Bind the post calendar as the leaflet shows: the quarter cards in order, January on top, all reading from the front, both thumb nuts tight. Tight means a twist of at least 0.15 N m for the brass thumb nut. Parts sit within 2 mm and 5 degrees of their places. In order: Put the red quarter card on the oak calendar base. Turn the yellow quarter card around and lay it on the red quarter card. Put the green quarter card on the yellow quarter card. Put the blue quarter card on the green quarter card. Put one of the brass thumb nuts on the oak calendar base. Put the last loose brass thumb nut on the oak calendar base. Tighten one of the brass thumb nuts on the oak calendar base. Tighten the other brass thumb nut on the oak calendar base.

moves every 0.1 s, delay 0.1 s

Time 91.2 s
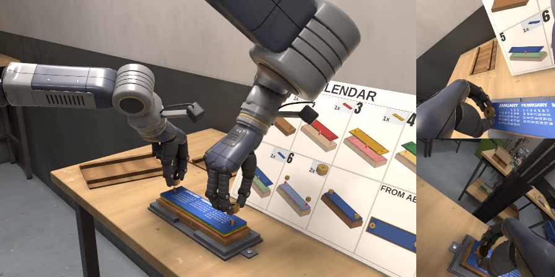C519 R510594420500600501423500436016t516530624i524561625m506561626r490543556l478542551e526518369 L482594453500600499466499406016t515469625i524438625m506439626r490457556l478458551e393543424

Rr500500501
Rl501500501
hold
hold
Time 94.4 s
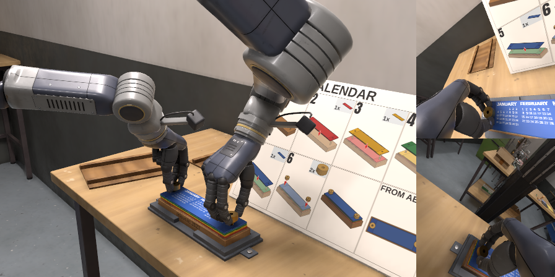C519 R509597420500600500423500436017t515529624i524560625m506561625r490543557l479542552e524519370 L482598453500600499466499406016t514470624i524438625m506439625r490457556l478458551e393543424

R500501499t501511498r500500499
R500501500m500495498l500500499
R499500501t501509498m500496498
Rt501510497
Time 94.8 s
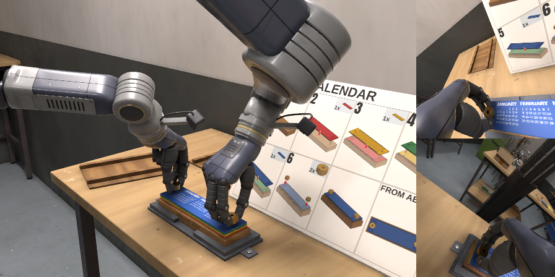C519 R510598420500600500423500436016t515530624i524561625m506561626r490543556l478542551e524519371 L482598453500600499466500406016t514469624i524438625m506439625r490457556l478458551e393543424

R497499500m500495498
R498500499t501511497i499495498
R498501499
R498502499
Lt502489497
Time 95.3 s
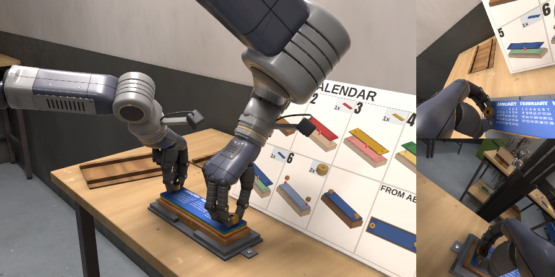C519 R510598420500600500423500436016t515529624i524560625m507560625r490543556l478542551e524519371 L482598453500600499466500406016t514469624i524438625m506439625r490457556l478458551e393543424

hold
hold
R498501498501519500500t502515496i499494499m499494498 L500501499500520500500t502486496i498509497m500505498
R499501498501539499500e500512466 L500502499500539500500t502485496
R499501498500543500500t502516496 L499501498500543500500
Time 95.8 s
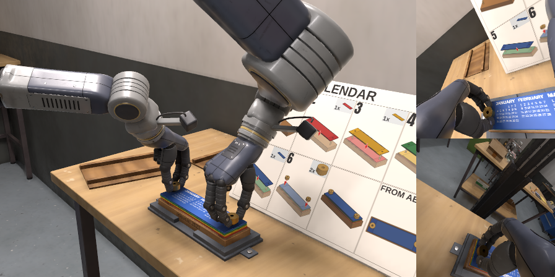C519 R510598420501600501405501468015t515530624i524560625m506560625r490543556l478542551e524522364 L482598453499600499435499424015t514469624i523439625m506439625r490457556l478458551e388541420

R499501498500539500500 L499501498500539500500
R499501499500537500500 L500501498500537499500
R499501499500537500500e483515465 L500501499500537499500
R499502498500536500500 L499501499501536500500
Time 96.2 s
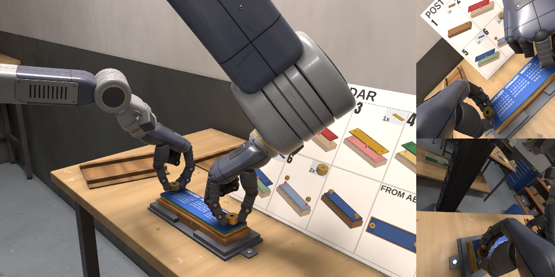C519 R510598420501600500401501516015t514530624i524560625m506560626r490543556l478542551e518528348 L482598453499600500407499464015t514469624i523439625m506439625r490457556l478458551e384540418

R498502498500536500500 L499501499501536500500
R498502498500538500500 L499501499500538500500
R499502498500541500500e453520472 L500501499499542499500
R499502498499542500500t505515496i498494498m500492497 L500500499499543499500
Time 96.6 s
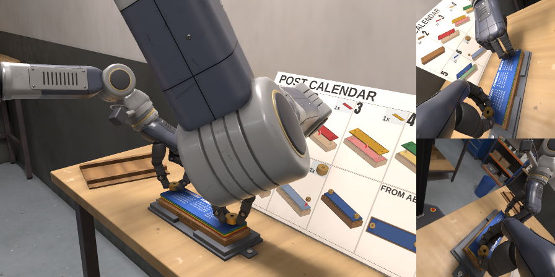C519 R510598420501600500426500567015t513531624i524560625m506561626r490543556l478542551e503536335 L481598453499600501402499520015t515469625i523439625m506440625r490457556l478458551e391542422

R499502499499540500500e450513483 L500500499499541499500
R500502500500538500500e470503479 L500500499500539500500
R500502499500538500500e489495473 L499500498500538500500
R499502498499540500500 L499500498500539500500
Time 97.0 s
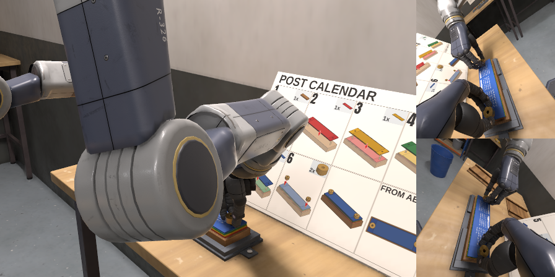C519 R510598420501600499483501599015t515531624i523561625m506561626r490543556l478542551e489538326 L481598453500600501435500576015t515469625i523439625m506440625r490457556l478458551e406544427

R499502498499541500500 L499500499500541500500
R499502499500539500500 L499500499500539501500
R499502499500535500500 L499500499500535501500t500485496
R499502499500533500500 L499500499500533500500
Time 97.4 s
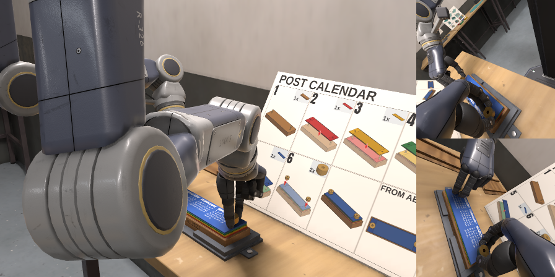C519 R510598420500600499538501593015t515531624i523561625m506561626r490543556l478542551e481538321 L481598454501600501486499599015t515470625i523439625m506440625r490457556l478458551e420542435

R499502499500534500500 L499500499500534500500
R499502499499537500500 L499500499500537501500
R499502499499540499500e502506518 L499500499500539501500
R499501499500545499500e503508527 L499500499500543500500
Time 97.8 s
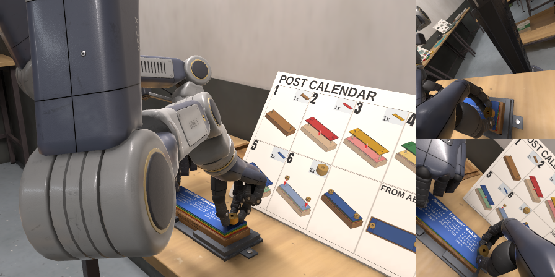C519 R510598420499600499577501564015t515531624i523561625m506561626r490543556l478542551e482539325 L481598454500600501535499594015t514470625i523439625m506440625r490457556l478458551e430538441

R499501499500549499500e493510537 L499500500500548500500
R498501499500537499500 L499500500500536500500
R498501499500517500500 L499500500500515500500
R499501499499504500500
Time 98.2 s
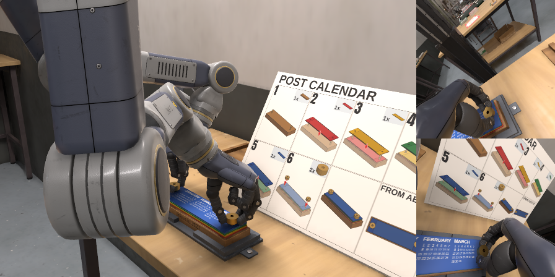C519 R510598420500600500598500518015t516531624i523561626m506560626r490543556l478542551e479542336 L481598454501600500576499566015t514469625i523439625m506439625r490457556l478458551e435535443

hold
Rt501513496m500494497 Lt501486496i499507498
R499501500500499500500t500506499i500497499m500497499 Lt500494498i500503499m500502499
R499500500500498500500t500499500i500501500m500501500e505500499 L498501500499498501500t500501500i500499500m500499500
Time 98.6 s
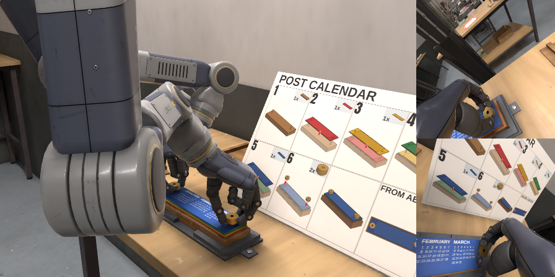C519 R510598420500600499598500519016t516530624i523561626m506561626r490543556l478542551e478542336 L481598454501600500575499566016t514470625i524439625m506439625r490457556l478458551e435535444

R499500499500490500500t500498500i500502500m500502500e518497491 L498501500499489501500t500502500i500498500m500498500
R499500499500478500500t500497500i500503500m500503500e536491481 L498500500500478500500t500503500i500497500m500497500
R499500500500466500500t500496500i500504500m500504500e553482475 L499500499500466499500t500503500i500496500m500496500
R498499500500457500500t500494500i500507500m500509500r500498502l500499501 L499499499500457500500t501506500i500494500m500493500r500501502l500501501
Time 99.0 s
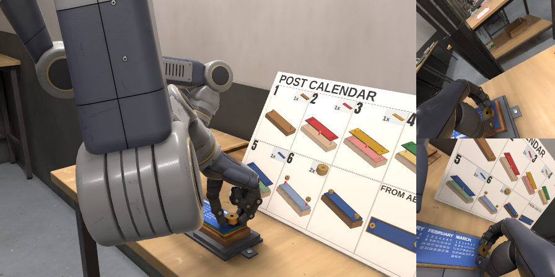C519 R510598420500600499583500556024t516526625i524566626m506565626r490543556l478542551e493538329 L481598454500600500543500590024t514474625i524435625m506435625r490457556l478458551e432537442

R498499499500451500500t500496500i500505500r500498506l501498505 L499499499500451500500t501504499r500502506l501502505
R498500498500447501500t499498500m500504500r500500505l500499504 L498500498501447500500r500501504l500502503
R498500498500445501500r500499503l500499503e580441508 L498500498500446500500t501500500r500502504l501502505
R499500499501447501500r500500502l500500502e583427534 L499500499500448499500i500499500r500501505l500500503
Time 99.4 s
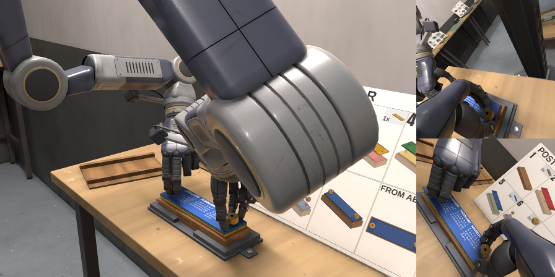C519 R510599420501600498528502596032t515523625i524570626m506571626r490541561l478540555e523519325 L481598453500600500475500597031t514477624i524431625m506430625r490459560l478460555e419542434

R500499500501454501500r500500502 L500500501500454499500
R501498501501470500500r500500502l500500502 L500500501500470499500r500499503l500500502
R501498500501484500500r500500502l500500502 L499499500500484499500r500500502
R499500498500490501500r500500502 L498499499500490500500
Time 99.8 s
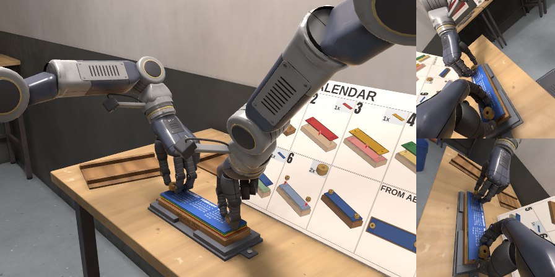C519 R510598420501600500477500597032t515523625i524570626m506570626r490541564l478540558e542497342 L481598453500600500431500572031t515477625i524430625m506430625r490460566l478460559e407543428

R499500498500491500500r500500502l501500502 L498500498500491500500r500500501l501500501
R500500499500490500500 L500500499500491500500
R500500499500490500500r500499501 L500500499500490500500l501500501
R499500500500490500500l500499501 L500500500500490500500
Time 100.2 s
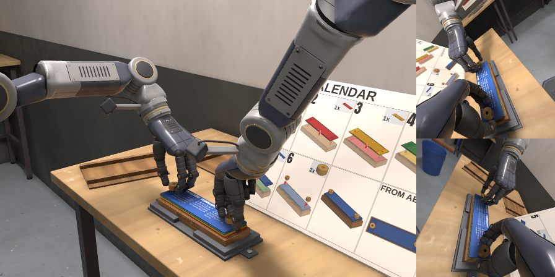C519 R510598420501600500465500594032t515523625i524570626m506570626r490541565l479540559e545490351 L481598453500600500422500563031t515477625i524430625m506430625r490460566l479460559e403543426

R499500500500490500500 L499500500500491500500
R499499500500491500500e501491515 L498500500501491499500
R499499499500491500500e500495511 L499499499501490499500
R499499498499489500500e500494511 L499500499500488500500
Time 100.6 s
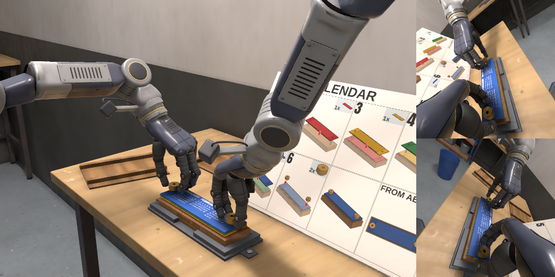C519 R510598420501600500452500587032t515523625i524570626m506570626r490540566l479539560e546486357 L481598453500600500414500551031t515477625i524430625m506430625r490460566l479460560e399543424

R499499499500477500500e499494517 L499500499500477500500
R499500500500463500500e497495524 L499500500500464500500
R499500499500458500500e495502523 L499500500500459500500
R499499499500461500500e494509516 L499499500500461500500
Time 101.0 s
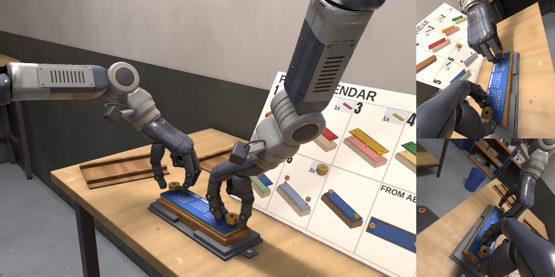C519 R510598420501600501413500549032t515523625i524570626m506570626r490540566l479539560e545484366 L481598453499600500400499499031t515477625i524430625m506430625r490460566l479460560e388542421

R499499499500464500500e493515511 L499499499501464500500
R500500499499465500500e491519511 L500499499501465500500
R500500499499466500500e490520512 L500499499500465499500
R500500499500466500500e489519514 L500499500500464499500
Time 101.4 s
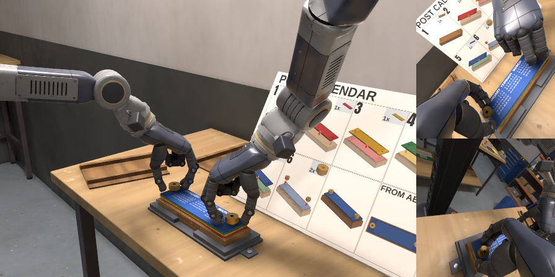C519 R510598420500600501400500498032t515523625i524570626m506570626r490540566l479539560e541492370 L482598453500600500414499448031t515477625i524430625m506430625r490460566l479460560e384540419

R500500499500465499500 L499500500500464500500
R499499499500461499500 L499500501500461500500
R499499500500457500500e482505534 L499499502500457500500
R499499500499466500500e485509522 L499498503501465500500
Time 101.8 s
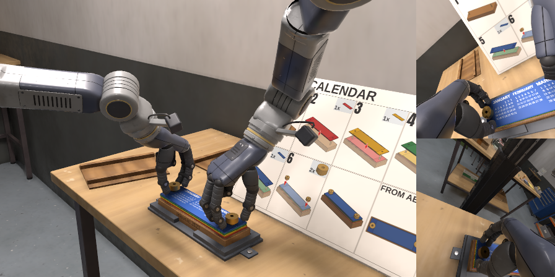C519 R510598420500600501419500442032t515523625i524570626m506570626r490540566l479539560e535495382 L482598453500600500458500409031t515477625i524430625m506430625r490460566l479460560e390542422

R499500500499484499500 L500499501501482500500
hold
R499499498
L499499499
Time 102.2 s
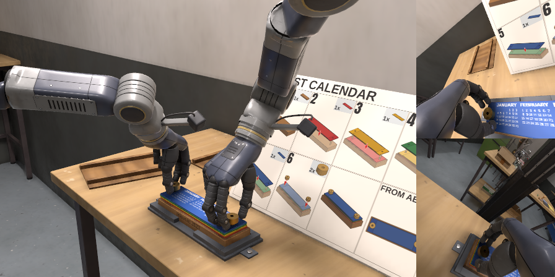C519 R510598420501600501423501436032t515523625i524570626m506570626r490540566l479539560e533496384 L482598454500600500466500406031t515477625i524430625m506430625r490460566l479460560e393543424

hold
R499500500500501501500t500506500i500494500m501494500 L499500500500501500500t500494500i500507500m501504500
R499500500500502501500 L499500500500502500500i500509501
R499499500500502500500t500506500i500494500m500494500 L499500499499502500500i500504500m500504500
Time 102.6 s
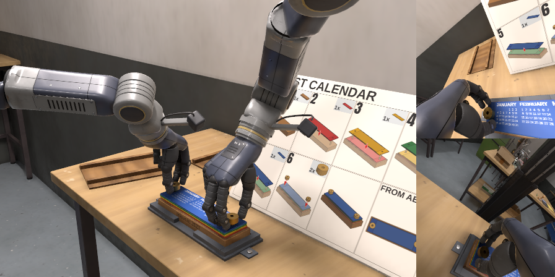C519 R510598420500600501422500437022t515527625i524565626m507565626r490540566l479539560e533496384 L482598454500600500464500407022t515472625i524437626m507434625r490460566l479460560e393543424

R499499499500503500500i500495500m500495500 L500499498499502500500i500504500m500504500
R499499499500503500500t500505498i500498499m500498498l500500499 L500499499500503500500t500501500m500504501
R499499500500504500500t501512496i499496498m500496497r500501498l501500498 L499499499501504500500t500497499i500502500m500501500
R499499500500509500500t502514496i499496498m499495497r500500497l501500497 L499499499500509500500t501489497i499504498m500503498r500500498l500500498
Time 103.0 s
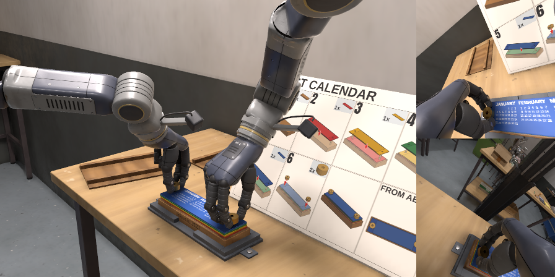C519 R510598420500600500419500441018t515529624i523561625m507563625r490540565l479539559e534496383 L482598453500600500461500408020t515472625i524438626m506436626r490460566l479460560e392542423

R498499499500518500500r500500497 L499500498500518500500t502481494i499507497m499506496r500500497
R498499499500526500500t501512497i499495499m500494498r500500497l501500497 L499500498500526500500t502480494i499509497m499507497l500500497
R498499498501532500500m500494498r500500497 L498500498500533500500t501482494i499510497m500508497r500500497
R498499498501536500500r500500497l501501498 L498500499500536499500m500508497r500500497l501499498e486495495
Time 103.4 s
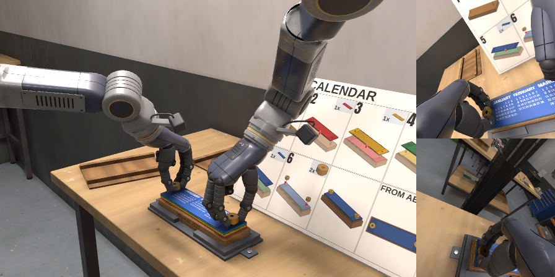C519 R510598420500600501403500474016t515530624i523561625m506563625r490540561l479539556e538497374 L482598453499600499430499429014t516468624i524440625m506437624r490460563l479460557e386541419

R498500499500536500500t501514496i500495498r500500497l500500498 L498500499500536499500i498509497l501499498
R498500499500535500500t502516495i499494498m500493498l500500498 L498500499500536500500t500484495r500500497l501499498
R498500499500535500500t503518494i499493498m500492497r500501497l500500498 L498500499500535500500
R498500499500536500500t503519494l500501498 L499500499500536500500r500499497l500500498
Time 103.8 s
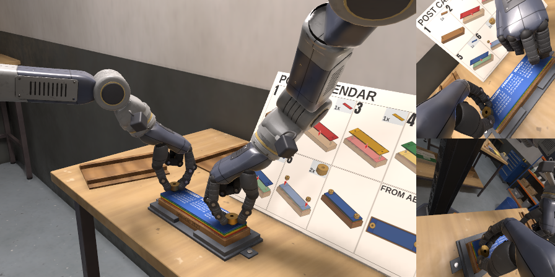C519 R510598420500600500404500528016t514530624i523560625m506563625r491540558l479539553e542497359 L481598453499600500403499474014t516468624i524440625m506437624r490460560l479459554e384540420

R499500499500537500500 L499500500500538500500
R499500499500538500500m500491497r499501499l500501499 L499500499500540499500t499484494r500499497l500500498
R499500499500534499500 L499500499500536499500
R499500499500526499500 L499500499500527499500
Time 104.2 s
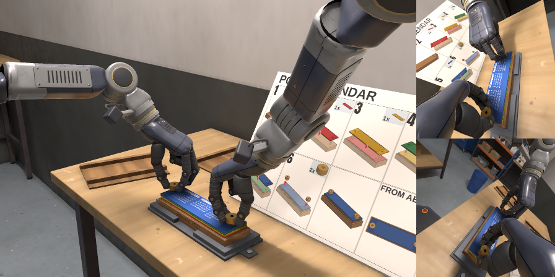C519 R510598420501600500436501577016t514531624i523560625m507563625r490541557l479540552e544494349 L481598453500600500406500534014t515468624i524441625m506437624r490459557l479459552e392542422

R499500499501520500500t503518494i499493497r500502499l500501499 L499500499500521500500r500499499l500499499
R499500499501518500500 L499499499500519500500
R499500499500518499500t503516495i499494498m499491497 L499499499500518500500
R499500500500518499500t502513496i499495499m499492497 L500500499500518501500i498507498r499499499
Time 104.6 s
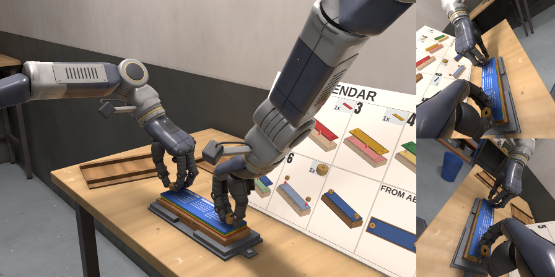C519 R510598420501600500458500591015t515531624i524560624m507563625r490543556l478541551e545489351 L481598453501600501417500556014t515468624i524441624m506437624r490458556l478458551e400543425

R499499500500519500500e501494511 L500500499500520501500
R500500500500521500500t502514496i499494498e499503500 L499500500500522500500
R500501499500523500500t502517494i499493497m500492496 L500500500500524500500
R500500499499525499500t502512496i499495498m500494497e497511497 L500500499500525501500
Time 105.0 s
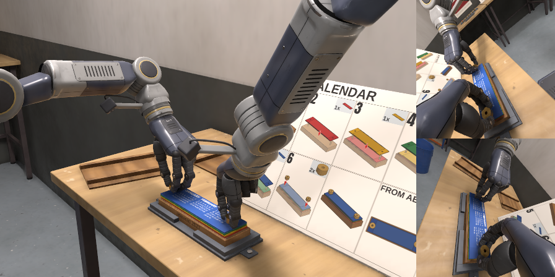C519 R510598420500600500493500600015t515531624i524560625m506563625r490543556l478541551e545489353 L481598453501600500444500583014t515469624i523441625m506438624r490458556l478458551e409543428

R500500499499526499500t502512496m500493497e495518488 L500500499500526501500
R500500500500536500500t502511497m500493498e487536475 L500500499500537500500
R501500500501548500500t501511497 L500501499501549500500
R501500500500554500500t501513497e468556486 L500501499501555501500t499482494m500506498r500499500
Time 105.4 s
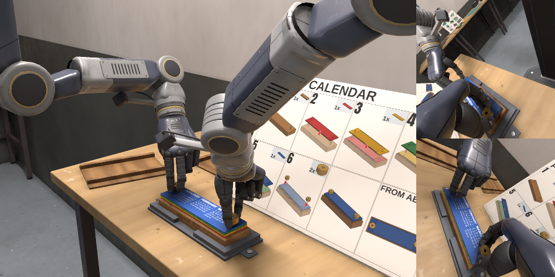C519 R510598420500600500552500586016t515531624i524561625m506563625r490543556l478541551e539504344 L481598454501600500501500600014t516470624i523442625m506439624r490458556l478458551e422541435

R501500501500556499500t501515496i499493498m499493497 L500500499501556501500
R501500501500556499500t502517495m499492497e454554508 L500500499500556501500
R501500500500553499500t502518494i498493498 L500501498500554501500
R501500498500535499500m500492497 L500501498500535501500
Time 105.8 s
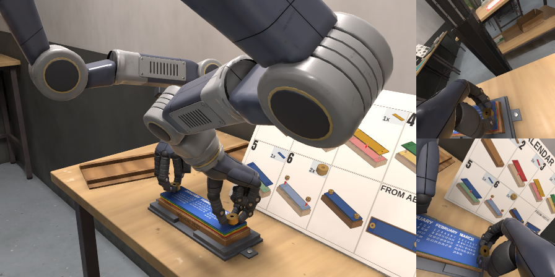C519 R510598420499600499595501530015t515531624i524560625m505562625r490543556l478541551e520527346 L481598454500600499567500574014t516469624i523441625m506438624r490457556l478458551e434536442

L500500498501514501500t497481494m500505498
R500500498500502499500 L500500497501503500500
Ri499491497
Rt501513496i499493497m500493497 Lt497486496i499506498m500505499
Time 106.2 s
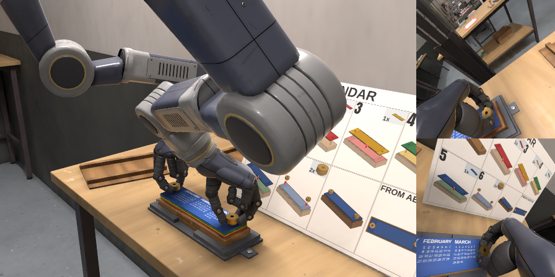C519 R510599420500600499598501518015t516532624i524561625m506562625r490543556l478541551e517530347 L481598455500600499575500566014t516469624i523441625m506438624r490457556l478458551e435536443

R501499499t500505499i499497499m500497499 L499501496501499500500t499495498i500502499m500502499
R501499499501496500500t500499500i499501500m500501500 L499500496501497500500t500501500i500499500m500499500
R501499499501486500500t500498500i499502500m500502500 L500500496501487500500t500502500i500498500m500498500
R501499500501475499500t499497500i500503500m500503500e527478494 L500500497501475501500t500502500i499496500m500496500
